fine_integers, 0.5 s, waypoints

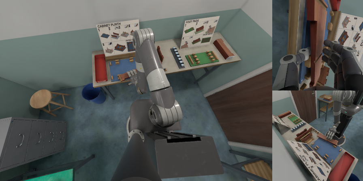R 527 175 55, 83 33 -45, 42 17 89, 33, tips 0 -29 176, 30 27 178, 0 27 178, -30 27 178. Base. Camera -3 153 904, 37 -2 -93, -6 -100 0
52739,17548,5485,12692,18798,11530,3251,0,-2911,17566,3034,2738,17774,0,2670,17775,-3034,2688,17801,0,0,0

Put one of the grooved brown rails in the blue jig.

53548,17784,5907,12715,18799,11509,2611,0,-2318,17420,3034,2588,17772,0,2404,17725,-3034,2373,17751,-19,0,0
